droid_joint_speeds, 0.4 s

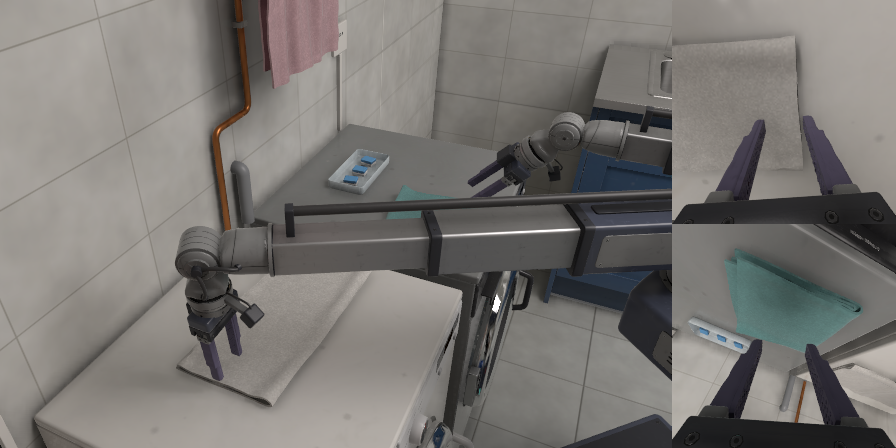R joints -45 54 59 0 -47 -20, 525 310 965, 48 48 -73, -84 49 -23, 51. L joints 74 189 201 4 -92 -30, 278 918 901, 6 -6 -100, -69 72 -8, 44. Torso joints 650. Camera -420 965 1633, 78 -27 -56, -34 -94 -1

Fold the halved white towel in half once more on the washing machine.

[0.00, -0.001, -0.001, 0.00, 0.00, 0.00, 0.36, 0.00, 0.001, 0.001, 0.00, 0.00, 0.00, 0.45, -0.019]
